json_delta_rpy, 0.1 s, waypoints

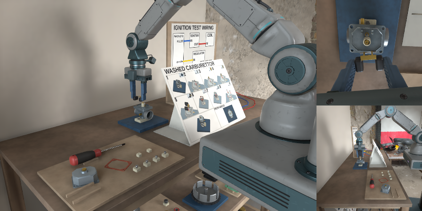R 645 94 132, -1 0 -100, -96 -28 1, 45. Base. Camera -223 633 407, 77 -57 -30, -60 -80 0

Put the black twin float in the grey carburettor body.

{"arm": {"position": {"x": 10.5, "y": -22.7, "z": -4.0}, "rotation": {"roll": -0.2, "pitch": -0.3, "yaw": -7.1}, "grip": 0.38}, "base": {"forward": 0.3, "left": 0.0, "turn_left": 0.0}}
